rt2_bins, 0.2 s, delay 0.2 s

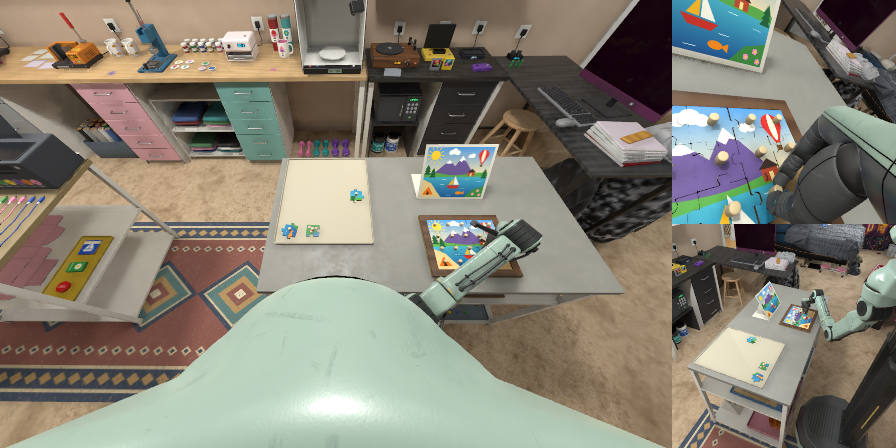R 470 -558 43, -3 -1 -100, 67 -75 -1, 0, tips 20 41 148, 22 65 150, 8 54 76, -14 52 67. Base. Head 0 57. Camera 99 -19 774, 54 1 -84, 0 -100 -1

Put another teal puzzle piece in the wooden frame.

0 128 128 126 128 128 128 255 128 128 128 128 128 128 128 128 128 128 128 128 128 128 128 128 128
